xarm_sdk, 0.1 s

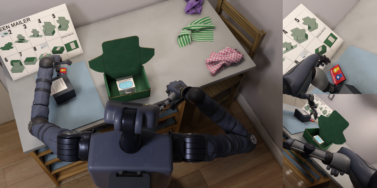R 403 -174 977, 11 8 -99, 82 56 13, 17, tips 122 1 31, 20 37 110, 7 28 98, -5 28 97, -26 40 96. L 650 425 848, 2 0 -100, -99 -10 -2, 79, tips 15 0 125, 21 -93 126, 4 -95 125, -13 -95 121, -28 -96 107. Base. Camera -381 -42 2307, 52 1 -86, 2 -100 0
right.set_servo_cartesian([403.4, -173.7, 977.3, 172.3, -0.1, 124.5])
right.set_gripper_position(147)
right.move_thumb(122.0, 0.7, 31.3)
right.move_index(20.0, 37.0, 110.1)
right.move_middle(7.1, 27.8, 98.4)
right.move_ring(-4.7, 28.0, 96.9)
right.move_little(-26.0, 39.9, 95.9)
left.set_servo_cartesian([650.5, 424.8, 848.5, -178.9, -0.1, -84.0])
left.set_gripper_position(697)
left.move_thumb(15.1, -0.2, 124.9)
left.move_index(21.0, -93.2, 125.7)
left.move_middle(3.9, -94.8, 125.4)
left.move_ring(-12.9, -95.5, 121.3)
left.move_little(-27.6, -96.0, 106.6)
base.move(0.0, 0.0, 0.0)

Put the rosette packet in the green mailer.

right.set_gripper_position(148)
right.move_thumb(121.9, 0.5, 31.2)
right.move_middle(7.0, 27.8, 98.4)
right.move_ring(-4.3, 28.1, 97.2)
right.move_little(-26.6, 38.6, 95.4)
left.set_servo_cartesian([650.9, 424.5, 830.7, -178.9, 0.0, -84.0])
left.set_gripper_position(625)
left.move_thumb(15.1, -3.7, 125.4)
left.move_index(20.8, -91.4, 126.2)
left.move_middle(3.9, -93.2, 125.5)
left.move_ring(-12.9, -95.5, 121.2)
left.move_little(-27.7, -96.0, 106.6)
